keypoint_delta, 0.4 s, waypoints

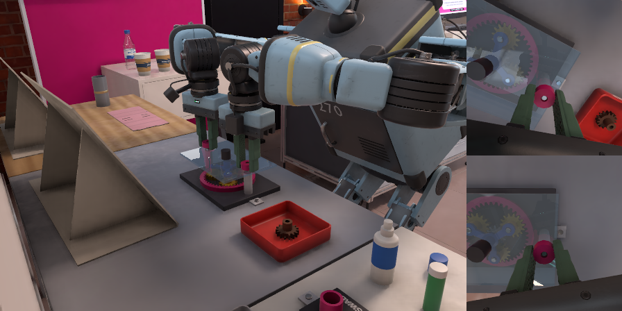R -75 333 895, 0 100 0, -73 0 68, 25. L 16 332 758, 0 100 0, 73 0 -68, 25. Base. Camera 413, -2 38 92, 100 4 0

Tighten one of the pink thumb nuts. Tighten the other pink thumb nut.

R500500501475500498524500501 L500499500476500498524500502 B500500500
